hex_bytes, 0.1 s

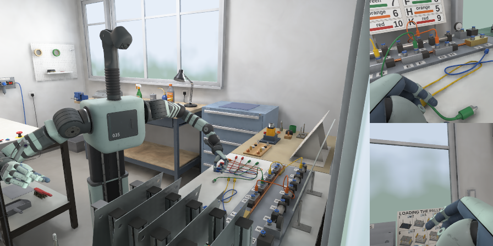R -378 311 621, 91 41 1, 22 -46 -86, 17, tips 13 19 105, 13 60 105, 5 37 62, -8 34 55. L 175 589 1263, -37 74 -57, -82 3 57, 16, tips 13 -19 105, 13 -60 106, 6 -37 62, -8 -34 56. Base. Camera 632, 0 25 97, 100 1 0

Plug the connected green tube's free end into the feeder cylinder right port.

8047FF802800800800CB28008008008008008008008008008008008008587F08938267FF7D5D658007E77F98008127FA800800800800800800800800800
